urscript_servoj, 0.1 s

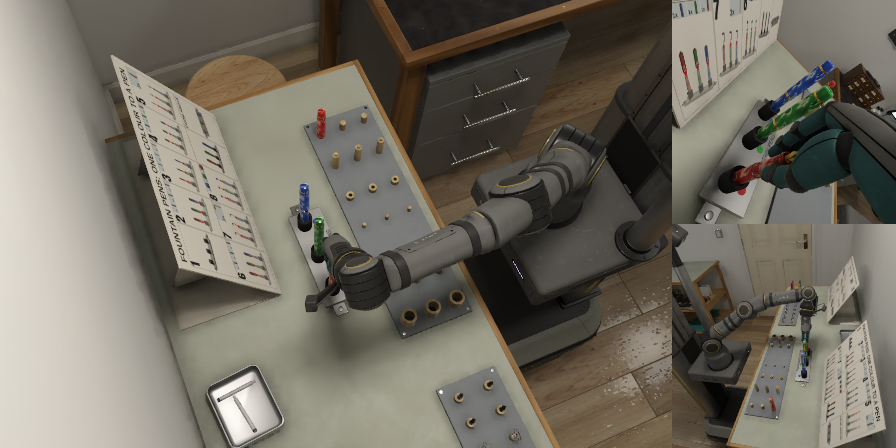R joints -33 55 -48 38 1 104 97, 562 46 966, 0 0 -100, -14 -99 0, 8, tips 13 28 105, 18 49 106, 4 48 106. Torso joints 435. Base. Camera 776 476 2148, -19 -39 -90, -92 38 3
servoj([-0.5749, 0.9540, -0.8390, 0.6582, 0.0098, 1.8143, 1.6878])
rq_move(229)
set_thumb([0.013, 0.028, 0.105])
set_index([0.018, 0.049, 0.106])
set_middle([0.004, 0.048, 0.106])
set_torso([0.435])
set_base([0.000, 0.000, 0.0000])

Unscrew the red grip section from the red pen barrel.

rq_move(255)
set_thumb([0.013, 0.029, 0.104])
set_index([0.018, 0.047, 0.105])
set_middle([0.004, 0.042, 0.105])
set_base([0.000, 0.000, 0.0001])
